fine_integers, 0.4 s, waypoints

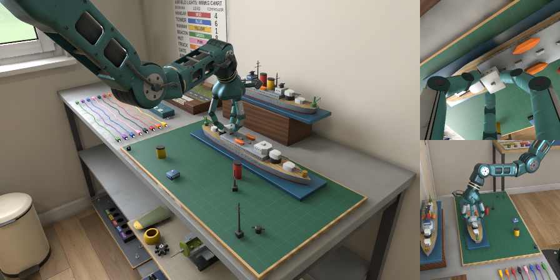R 594 170 92, 0 0 -100, -85 -52 0, 34, tips 0 -25 153, 23 13 153, -22 13 152. Base. Camera 57 -527 491, 49 74 -46, 82 -57 -5
59377,17005,9174,27403,-15357,-38,3437,0,-2511,15256,2262,1306,15258,-2185,1262,15228,0,0,0

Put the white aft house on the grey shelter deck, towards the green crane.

59220,17090,8615,27420,-15331,-15,1939,0,-2132,15121,1698,927,15053,-1645,896,15069,2,0,1
